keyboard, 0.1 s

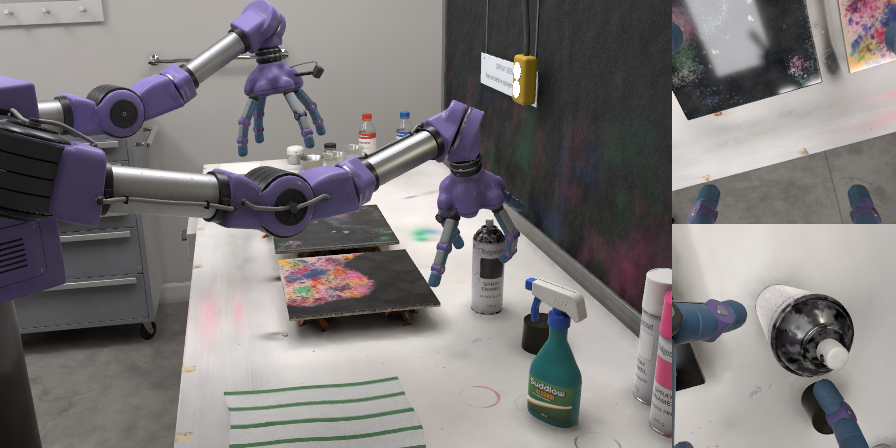R 271 547 1397, 21 96 20, 69 0 -73, 88, tips 0 -54 179, 144 0 159, 0 54 179, -146 0 158. L -139 387 1733, 12 99 -5, 59 -11 -80, 195, tips 0 110 179, 110 0 179, 0 -110 179, -110 0 179. Camera 692, -1 33 94, 100 3 0

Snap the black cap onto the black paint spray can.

R> index 1 0 -1
